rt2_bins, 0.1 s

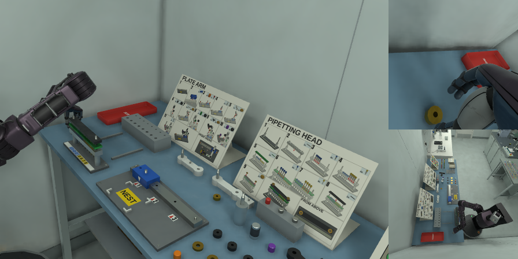R 474 10 56, 0 0 -100, 97 25 0, 45, tips 12 10 105, 20 67 106, 5 68 106, -8 34 56, -18 32 50. Base. Camera -433 -1224 800, 75 48 -45, 56 -82 7

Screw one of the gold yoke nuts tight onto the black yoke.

0 128 128 121 128 128 128 112 128 128 128 128 128 128 128 128 128 128 128 128 128 128 128 128 128 128
